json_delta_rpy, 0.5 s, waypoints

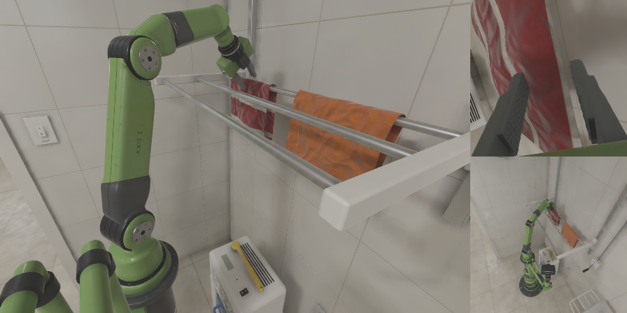R 450 268 1306, 63 31 -71, 74 1 67, 44. Camera 43 -399 1416, 42 78 -46, 88 -47 0

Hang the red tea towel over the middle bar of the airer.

{"arm": {"position": {"x": 13.4, "y": -0.8, "z": -33.9}, "rotation": {"roll": 0.2, "pitch": -0.1, "yaw": 0.0}}}
